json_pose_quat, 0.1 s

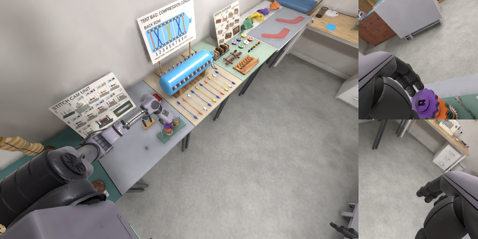R 455 -425 329, 0 0 -100, 100 0 0, 96, tips 15 -12 123, 26 105 124, 5 106 125, -16 106 122, -40 102 103. L 418 367 125, -1 0 -100, -42 91 0, 43, tips 15 -17 124, 23 -76 125, 5 -74 125, -12 -43 56, -28 -41 51. Base. Head 45 62. Camera 205 45 916, 33 33 -88, 71 -71 0
{"right": {"position": [0.455, -0.425, 0.329], "rotation": [0.000, 0.707, 0.707, 0.000], "gripper": 0.096, "thumb": [0.015, -0.012, 0.123], "index": [0.026, 0.105, 0.124], "middle": [0.005, 0.106, 0.125], "ring": [-0.016, 0.106, 0.122], "little": [-0.040, 0.102, 0.103]}, "left": {"position": [0.418, 0.367, 0.125], "rotation": [0.004, 0.213, -0.977, -0.001], "gripper": 0.043, "thumb": [0.015, -0.017, 0.124], "index": [0.023, -0.076, 0.125], "middle": [0.005, -0.074, 0.125], "ring": [-0.012, -0.043, 0.056], "little": [-0.028, -0.041, 0.051]}, "base": [0.000, 0.000, 0.000], "head": [0.786, 1.083]}

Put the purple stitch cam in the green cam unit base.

{"left": {"position": [0.418, 0.367, 0.115], "gripper": 0.028, "thumb": [0.016, -0.029, 0.123], "index": [0.022, -0.071, 0.124], "middle": [0.005, -0.069, 0.124]}, "head": [0.788, 1.080]}
